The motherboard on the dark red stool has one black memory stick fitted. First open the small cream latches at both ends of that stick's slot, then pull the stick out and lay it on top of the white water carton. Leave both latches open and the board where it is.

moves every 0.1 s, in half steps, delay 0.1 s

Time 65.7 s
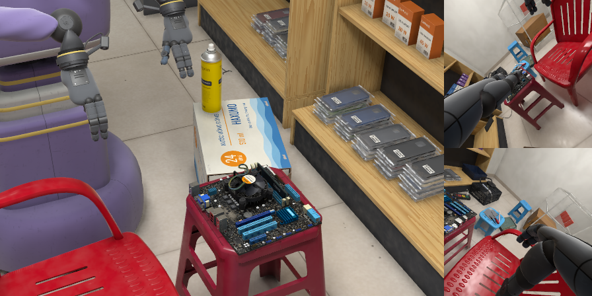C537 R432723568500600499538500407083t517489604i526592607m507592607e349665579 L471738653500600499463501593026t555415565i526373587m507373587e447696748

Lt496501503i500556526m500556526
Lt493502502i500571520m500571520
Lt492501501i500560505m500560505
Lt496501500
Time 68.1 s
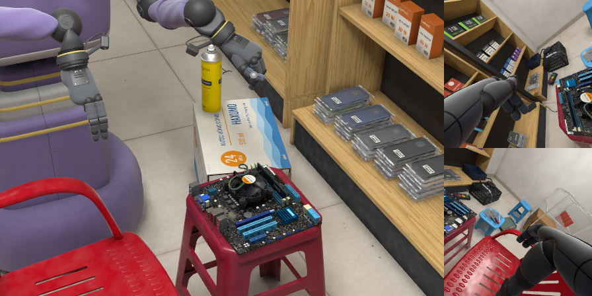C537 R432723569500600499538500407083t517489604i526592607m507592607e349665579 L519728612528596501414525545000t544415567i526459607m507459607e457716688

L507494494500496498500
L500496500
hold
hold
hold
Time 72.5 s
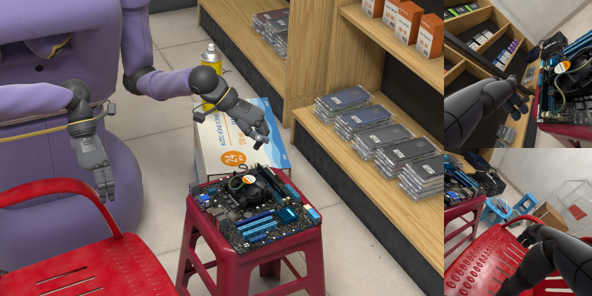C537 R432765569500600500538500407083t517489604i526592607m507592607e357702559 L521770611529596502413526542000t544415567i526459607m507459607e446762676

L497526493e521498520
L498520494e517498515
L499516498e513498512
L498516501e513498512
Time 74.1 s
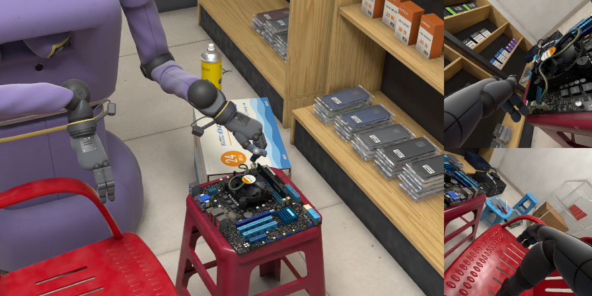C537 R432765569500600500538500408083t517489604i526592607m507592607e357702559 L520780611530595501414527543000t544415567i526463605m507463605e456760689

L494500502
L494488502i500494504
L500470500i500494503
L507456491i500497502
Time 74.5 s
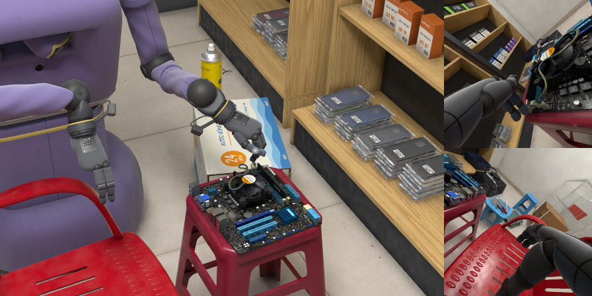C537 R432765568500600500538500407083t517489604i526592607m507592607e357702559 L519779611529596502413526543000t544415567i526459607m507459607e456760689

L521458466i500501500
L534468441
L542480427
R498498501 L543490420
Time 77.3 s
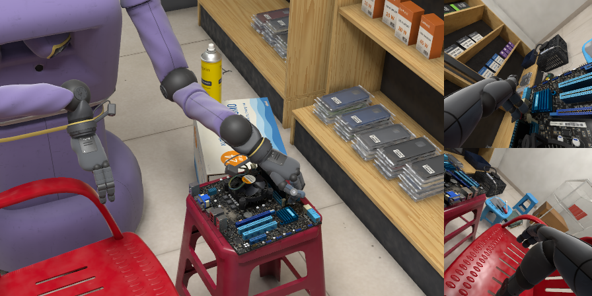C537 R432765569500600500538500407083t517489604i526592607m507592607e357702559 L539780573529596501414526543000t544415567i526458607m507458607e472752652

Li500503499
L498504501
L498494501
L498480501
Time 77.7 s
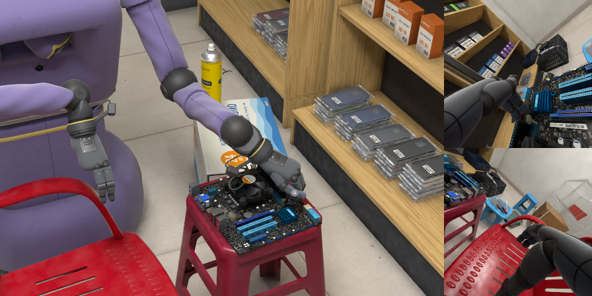C537 R432765569500600500538500408083t517489604i526592607m507592607e357702559 L539780573529596501413526543000t544415567i526459607m507459607e472752651

L499462503
L498446505i500501500
L494440517i500499500
L490438528
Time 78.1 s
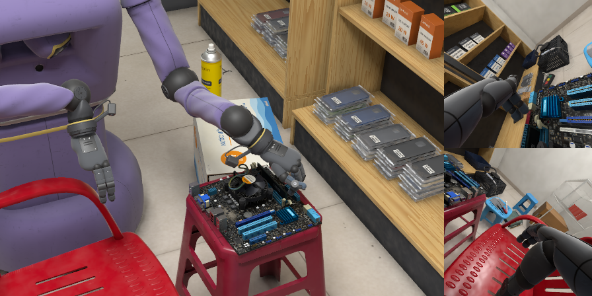C537 R432765569500600500538500407083t517489604i526592607m507592607e357702559 L539770575529596501413526543000t544415567i526460607m507460607e473752652

L489448531
L488462524
L493478514
hold
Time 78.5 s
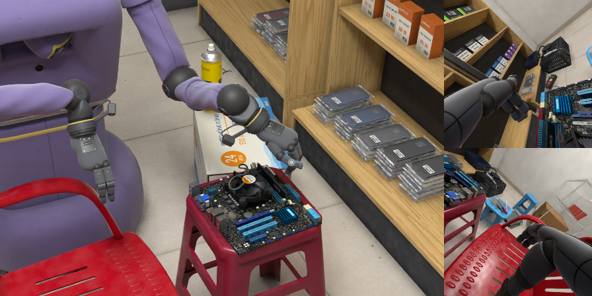C537 R432765569500600500538500407083t517489604i526592607m507592607e357702559 L537762580529596501413526543000t544415567i526459607m507459607e473753654

hold
L498496501t501501500
Lt511509507i500493502m500493502
Lt515533525i500478504m500478504
Lt498566538i500461502m500461502
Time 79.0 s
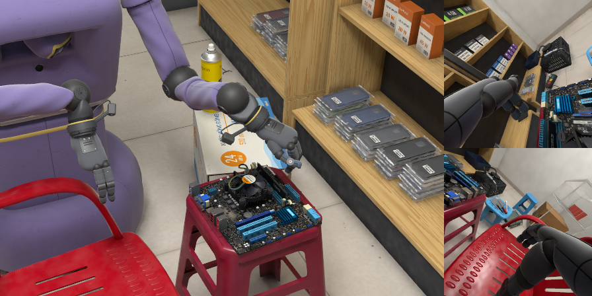C537 R432765569500600500538500407083t517489604i526592607m507592607e357702559 L537762580529596501413526543000t553424575i526452609m507452609e473753654

Lt469581531i500462499m500462499
Lt460566516i500469496m500469496
hold
Lt484519497
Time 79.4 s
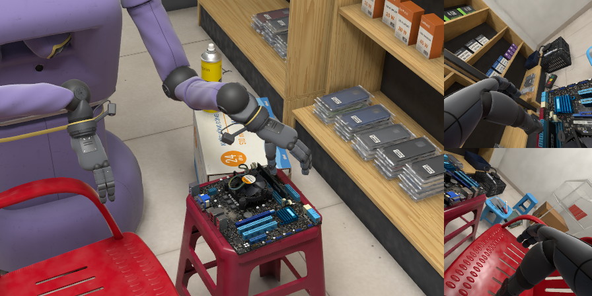C537 R432765569500600500538500407083t517489604i526592607m507592607e357702559 L537762580529596501413526543076t523503607i526411607m507411607e473753654

hold
L499496503t497495500i500505500m500505500
L497496508498494501500t499485501i500512500m500512500
L493496514497488503500t500484501
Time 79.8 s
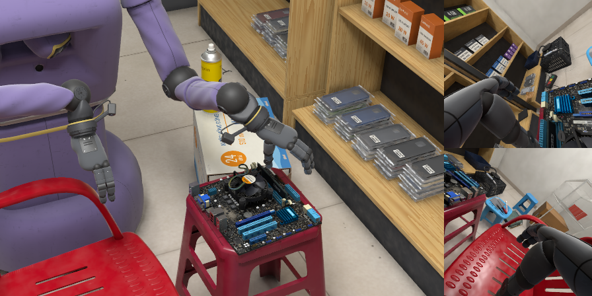C537 R432765569500600500538500407083t517489604i526592607m507592607e357702559 L537762580529596501413526541074t517503606i526413607m507413607e473753654

L487496516498482505500t500488500i500511500m500511500
L487496520496478506500t500488500i500511500m500511500e492500490
L487496520496476506500t500485500i500512500m500512500e501498497
L487496522497474508500t500485500i500512500m500512500e507498501
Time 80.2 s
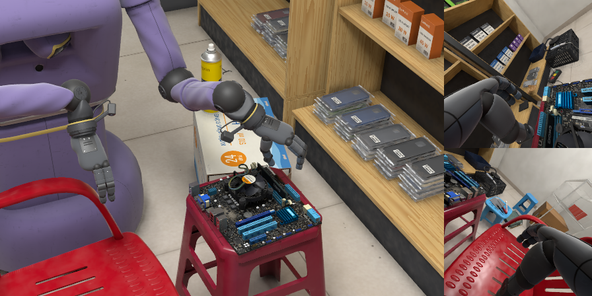C537 R432765569500600500538500407083t517489604i526592607m507592607e357702559 L534762584524597503406522527044t517487606i526428607m507428607e471753654

L487496522497474508500t500489500i500512500m500512500e500498496
L487496522496476506500t500491500i500512500m500512500e493500492
L485496521496476506500t500495500i500513500m500513500e498500494
L485498521497476508500t500498500i500506500m500506500e508498499
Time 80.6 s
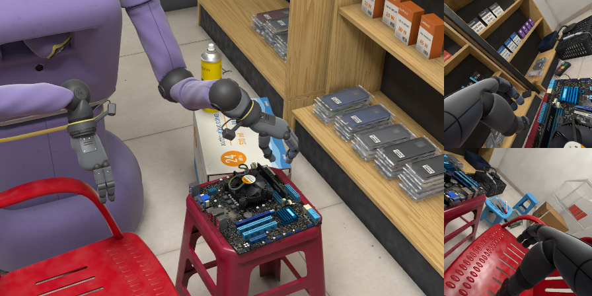C537 R432765569500600500538500407083t517489604i526592607m507592607e357702559 L531762589518598504402517508017t516475606i526442607m507442607e471754654

L487496522497476508500t500497500i500506500m500506500e503498497
L487496522496476506500t501494498i500504498m500502499e492500490
L487498522496474506500t500498500i500502500m500502500e488500487
L486500523497474508500t501493498i500505498m500503499
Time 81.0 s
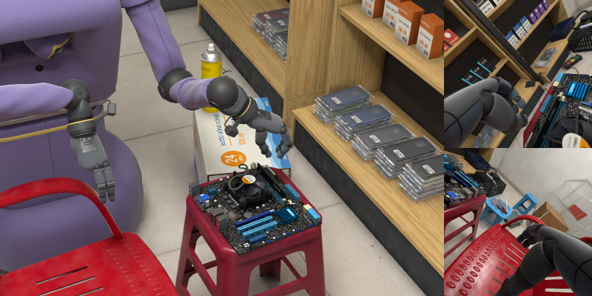C537 R432765569500600500538500407083t517489604i526592607m507592607e357702559 L529763594512599503401512489007t517471605i526448606m507448606e470754653

L487498522497476508500t500502500i500499500m500499500
L487498522497476508500t500501500i500499500m500499500
L486500523497476508500i500499501m500499501
L486504523496476506500
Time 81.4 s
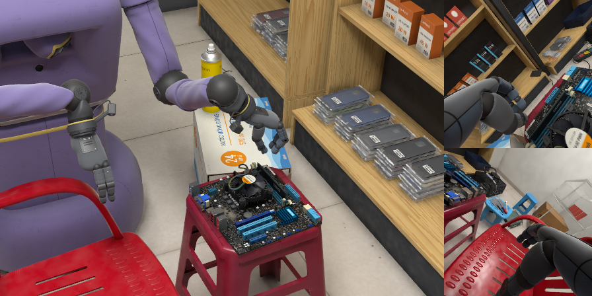C537 R432765569500600500538500407083t517489604i526592607m507592607e357702559 L526763598505600502405505470007t517471605i526448606m507448606e467754651

L487508520497476508500
L489512520495478509500
L491524515495484509500
L493532509497490508500
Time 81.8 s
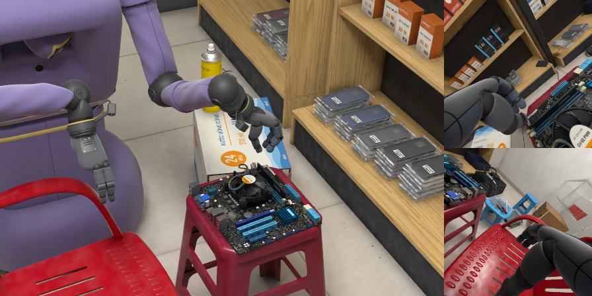C537 R432765569500600500538500407083t517489604i526592607m507592607e357702559 L524767602498600499410498456007t517471605i526448607m507448607e464755650

L496530506498494505500
L497524503497498503500
L498512501
L498502501
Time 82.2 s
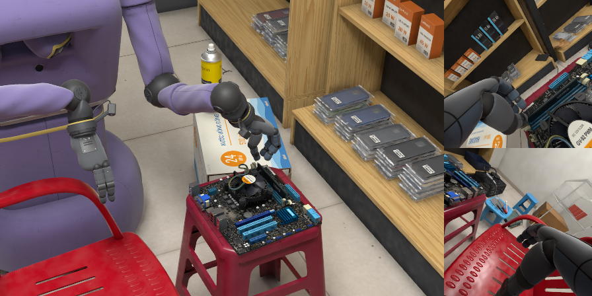C537 R432765569500600500538500407083t517489604i526592607m507592607e357702559 L523773603495600497412494454007t517471605i526448607m507448607e462756651

hold
hold
L500510500498500505500
L502522499496500510500
L500526500496500510500
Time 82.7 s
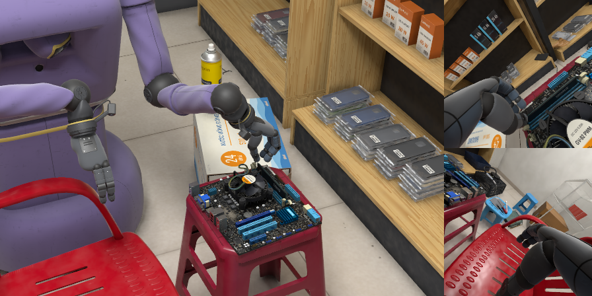C537 R432765569500600500538500407083t517489604i526592607m507592607e357702559 L523775602493600496412492454007t517471605i526448607m507448607e461756651

L501522502495500509500
L499520503
L498520501
L498518501
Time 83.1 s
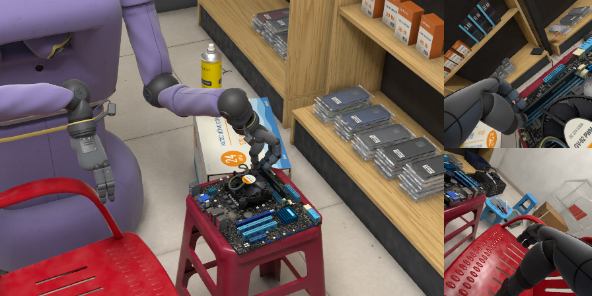C537 R432765569500600500538500407083t517489604i526592607m507592607e357702559 L523781602487599493412486454008t517472605i526448607m507448607e460756652

L499512503
L498508501
L498510501i500499500m500499500
Lt500501500i500504500m500504500
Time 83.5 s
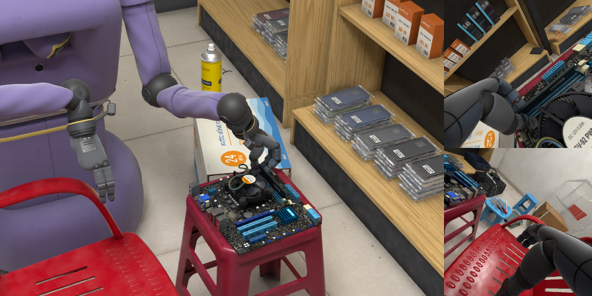C537 R432765569500600500538500407083t517489604i526592607m507592607e357702559 L523783602488599493412486454007t517472605i526450606m507450606e460756652

hold
L496508500i500503501m500503501
Li500503501m500503501
Lt501491498i500504498m500501499
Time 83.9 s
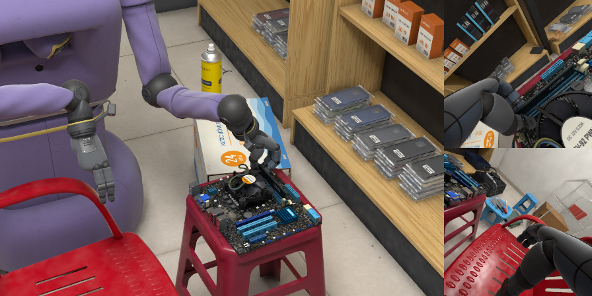C537 R432765569500600500538500407083t517489604i526592607m507592607e357702559 L524783602488599493412486454004t516474605i526454607m507454607e460757652

Lt502481494i500510494m500504497
Lt503474490i500514491m500507496
Lt503477490m500507496
L496504502501500497500t503477490i500516491m500509496
L496502502508500488500
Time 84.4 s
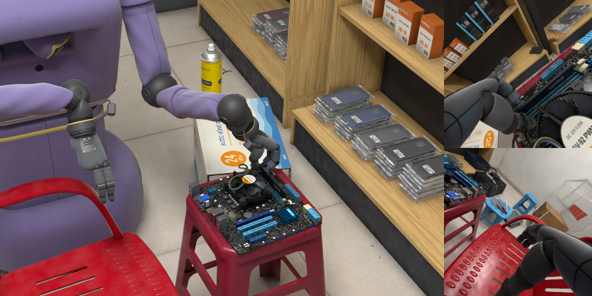C537 R432765569500600500538500407083t517489604i526592607m507592607e357702559 L523783602488599493412486454000t517469605i526454606m507454606e460757652

L494498500513502478500
L493498499515502472500
L493498499517500472500
L494500500515500472500e501502508
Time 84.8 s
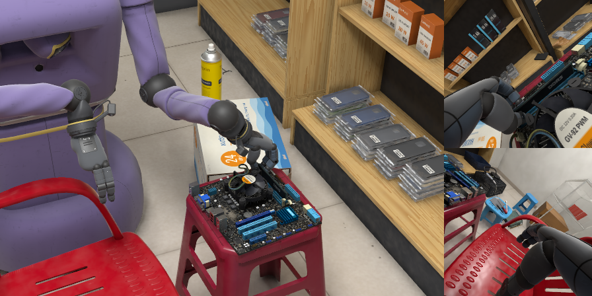C537 R432765569500600500538500407083t517489604i526592607m507592607e357702559 L523783602504600502411504454000t516469605i526454606m507454606e458758654

L494500500512500476500
L496500502511500480500
L496500502508500484500
L498500501506502489500
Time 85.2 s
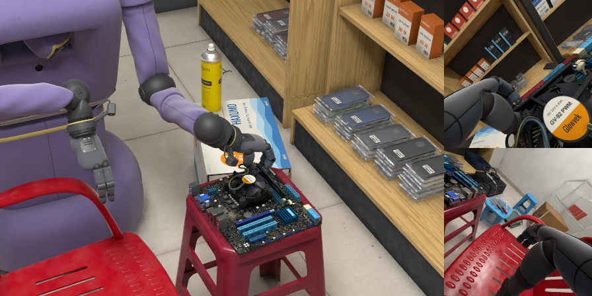C537 R432765569500600500538500407083t517489604i526592607m507592607e357702559 L522783602520598510414522455000t516469605i526454606m507454606e458758655

L499502503
hold
hold
L502496504498500505500
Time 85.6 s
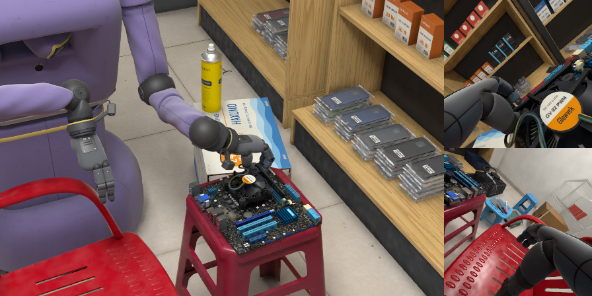C537 R432765569500600500538500407083t517489604i526592607m507592607e357702559 L522782602523597512414526456000t516469604i526454606m507454606e458758655

L502488506494500511500
L504476505491500515500
L503464503490500517500
L501450502493500514500
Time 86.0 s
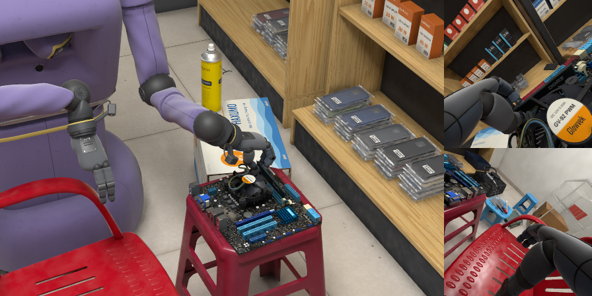C537 R432765569500600500538500408083t517489604i526592607m507592607e357702559 L523780602514599507412516455000t516468604i526454606m507454606e459758654

L499436507496500510500
L498430533494498511500t502485495i500513493m500507496
L496438564493498514500t502487495i500512493
L494460591493498514500t502485495i500513493
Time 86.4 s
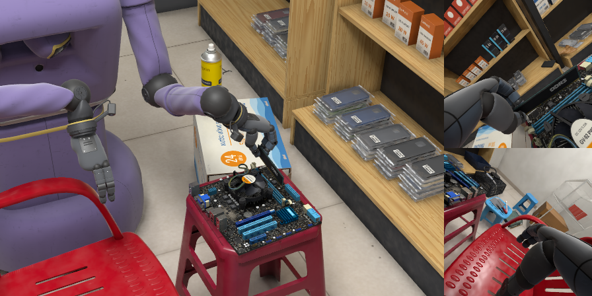C537 R432765569500600500538500407083t517489604i526592607m507592607e357702559 L522767607505600502412505453000t516469605i526454606m507454606e461757655

L490484603493498514500t503482493i500514492m500508496
L490498608493498514500t503480492i500515491
L490506608494498513500t503479491i500516490m500509495
L490514608494498513500
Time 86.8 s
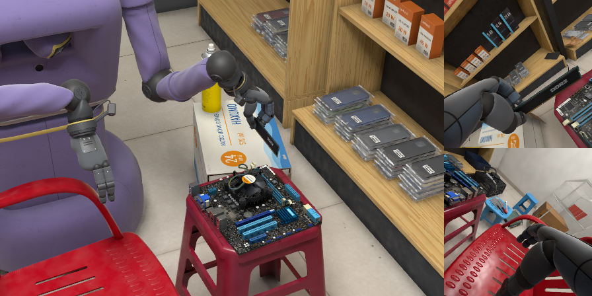C537 R432765569500600500538500407083t517489604i526592607m507592607e357702559 L521765629494600496412493452000t516469605i526455606m507455606e457761668

L489522606492498512500
L490528603492498512500
L491536601493498514500
L493542600493498516500
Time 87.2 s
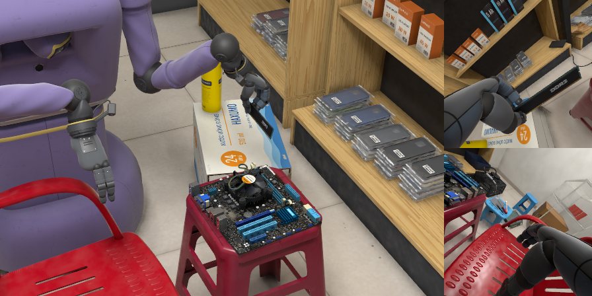C537 R432765569500600500538500407083t517489604i526592607m507592607e357702559 L518771652484598490414481452000t516469605i526455606m507455606e448762682

L492548596493496516500
L492554592491496515500
L492560592491498515500
L493562589492498516500
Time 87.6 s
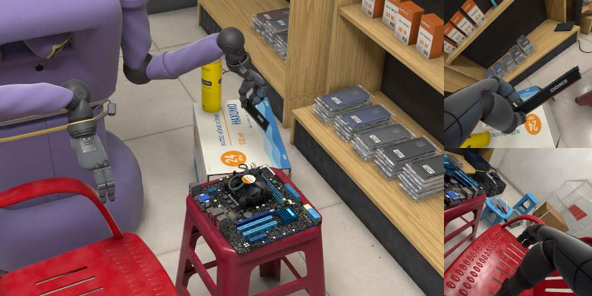C537 R432765569500600500538500407083t517489604i526592607m507592607e357702559 L516783672473595483418468452000t516469605i526455606m507455606e441761691

L494566587492498516500
L493568583491498515500
L492570581491498515500
L494572580491498515500
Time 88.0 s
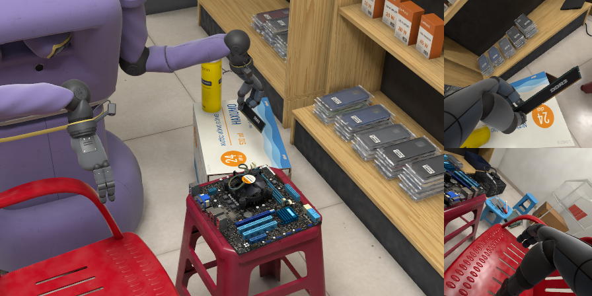C537 R432765569500600500538500407083t517489604i526592607m507592607e357702559 L515798691461589476424455454000t516469605i526455606m507455606e440759699

L496572580491498515500
L494572576491498515500
L496570569492498512500
L496566554493500509500
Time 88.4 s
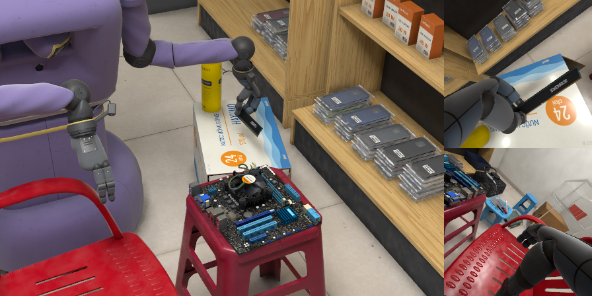C537 R432765569500600500538500407083t517489604i526592607m507592607e357702559 L513815707451582469431443457000t516469605i526455606m507455606e445757705

L495560536496500506500
L497548519499500503500
L499536507
L500520500
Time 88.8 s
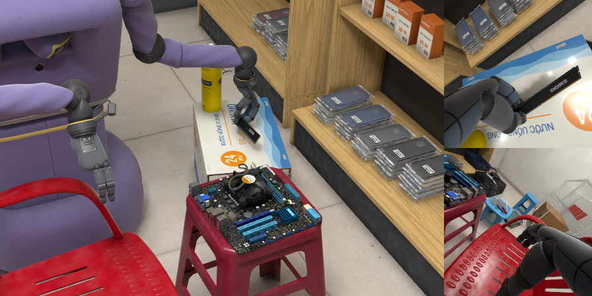C537 R432765569500600500538500407083t517489604i526592607m507592607e357702559 L512828714448579467433438458000t516469605i526455606m507455606e450756706

L500504500
hold
hold
L500500500
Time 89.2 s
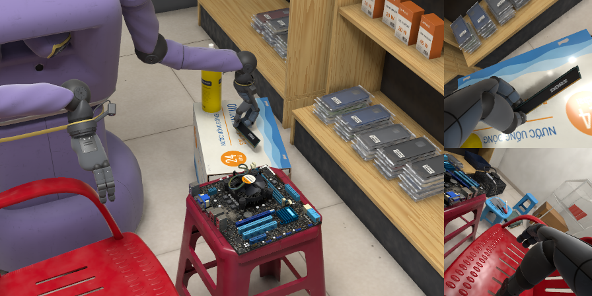C537 R432765569500600500538500407083t517489604i526592607m507592607e357702559 L513829714448579467433439458000t516469605i526455606m507455606e450756706

L500504500
L500506500
L498508501
L498508501
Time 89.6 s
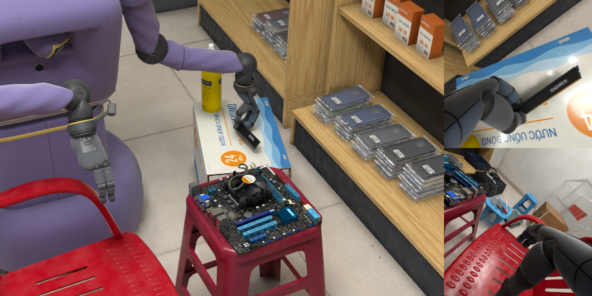C537 R432765569500600500538500407083t517489604i526592607m507592607e357702559 L513831714448579467433439458000t516469605i526455606m507455606e451756706

L500508500
L500508500
L500508500
L498508501
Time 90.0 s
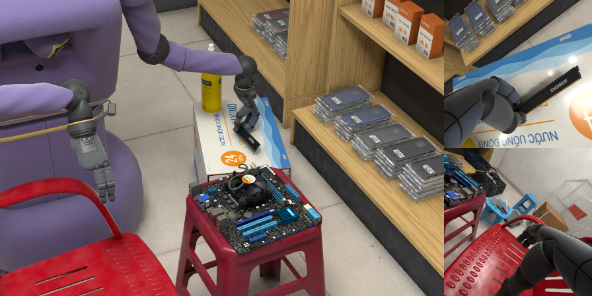C537 R432765569500600500538500407083t517489604i526592607m507592607e357702559 L513834713448579467433438458000t516469605i526455606m507455606e452756705

L500508500
L500508500
L500508500
L498496501
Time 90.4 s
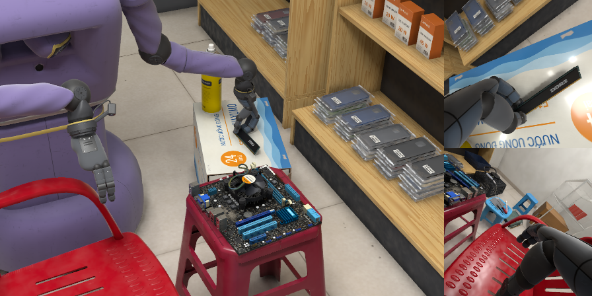C537 R432765569500600500538500407083t517489604i526592607m507592607e357702559 L513836714448579467433439458000t516469605i526455605m507455605e453756705

L498494501t504478491i500515491m500508496
hold
hold
hold
hold
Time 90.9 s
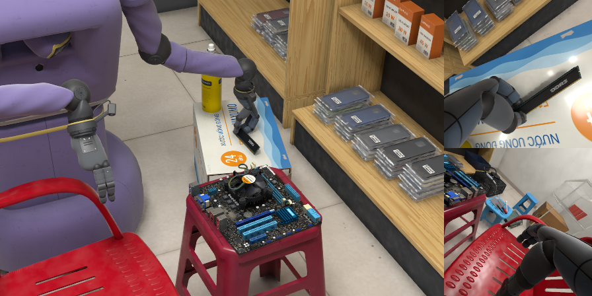C537 R432765569500600500538500407083t517489604i526592607m507592607e357702559 L513836714448579467433439458000t516469605i526455606m507455606e453756705

Lt504480491i500515491m500508496
Lt503485495i500511494m500506497e502494514
L500496500e502484536
L500496500e504478546
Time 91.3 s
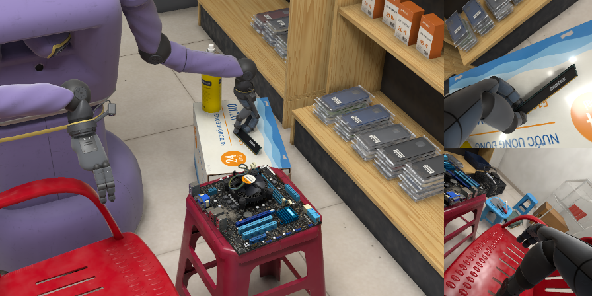C537 R432765569500600500538500407083t517489604i526592607m507592607e357702559 L513836713448579467433439458000t517470605i526455606m507455606e453754709

Lt502484494e506474547
Le510472546
L500498500e514472544
L500498500e519470542
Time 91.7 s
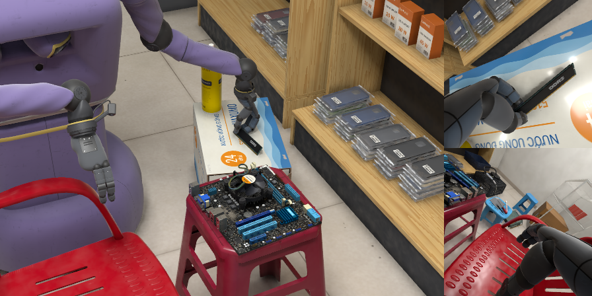C537 R432765569500600500538500407083t517489604i526592607m507592607e357702559 L513835714448579468433439458000t517470605i526455606m507455606e454749719

L499498498e522468539
Le525466535
L497498499498500501500e528466532
Le530466527
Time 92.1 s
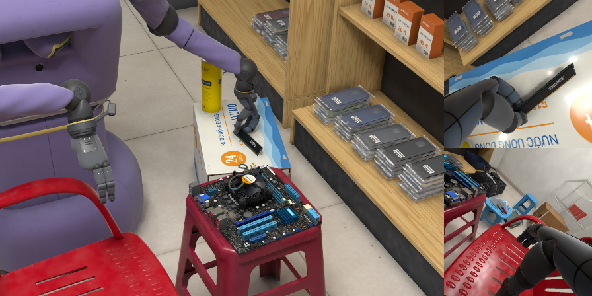C537 R432765569500600500538500407083t517489604i526592607m507592607e357702559 L513836714448579467433439458000t517470605i526455606m507455606e460741727

Le536464524
Le539464521
L498496501504500494500t501491497i500506497m500503498e525470518
L497494499511500485500t500499500i500501500m500501500e497480519
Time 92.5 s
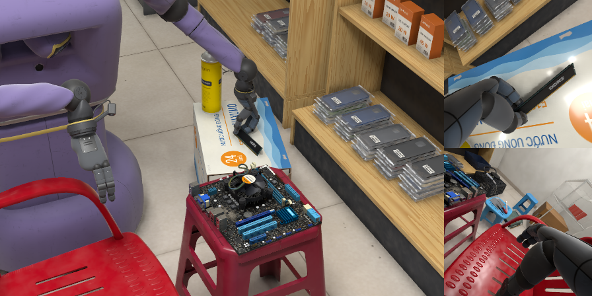C537 R432765569500600500538500407083t517489604i526592607m507592607e357702559 L513836714448579467433439458000t517470605i526455606m507455606e466733732

L495494498516500476500t500502500i500498500m500498500
L495494498518500471500t500504500i500496500m500496500
L496494500518500469500t500508500i500488500m500490500
L498494501519500466500t500517500i500479500m500484500
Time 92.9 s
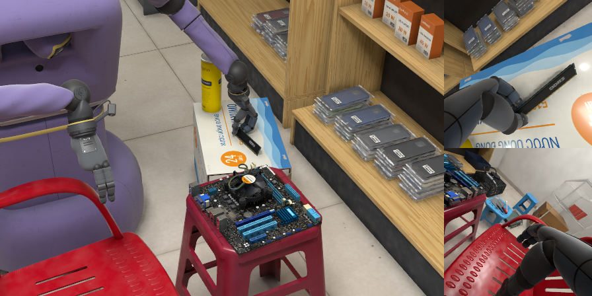C537 R432765569500600500538500407083t517489604i526592607m507592607e357702559 L512835714464591478424458452006t517473605i526452606m507452606e458733735

L500496500519500466500t500513500i500477499m500487500
L500500500520500468500t500507500i500479499m500487500
L498502501520500470500t500501500i500484499m500489500e450532473
L499502503518500471500i500487499e462526475
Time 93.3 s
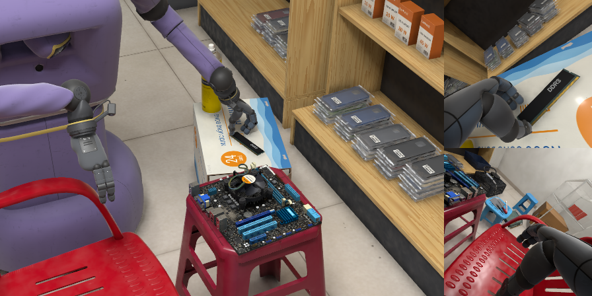C537 R432765569500600500538500407083t517489604i526592607m507592607e357702559 L513835714487599491416484447037t517486606i526433605m507433605e446740732

L501498502515500474500i500496500m500498501e475520480
L498494501513500480500i500503501m500504501e481514486
L498480501511500485500i500506501m500507501e490498502
L500460500507500491500i500506501e503478523
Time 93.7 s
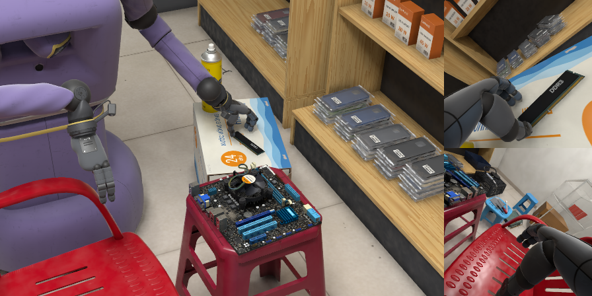C537 R432765569500600500538500407083t517489604i526592607m507592607e357702559 L513834714504600502415505447041t517486606i526429606m507429606e441741730

L497438499502500495500e502464536
L495420498e492456540
L495426498e496462532
L497462499e497482514
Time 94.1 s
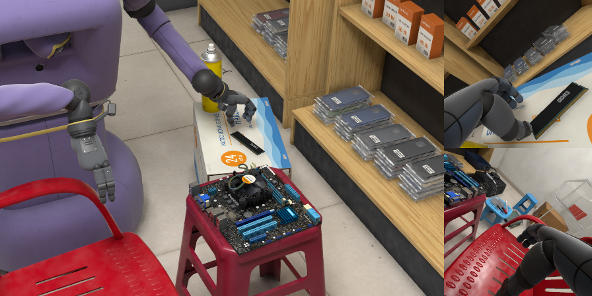C537 R432765569500600500538500407083t517489604i526592607m507592607e357702559 L513820714508600504416509447036t517486606i526434606m507434606e440733738

L500490500
hold
hold
hold
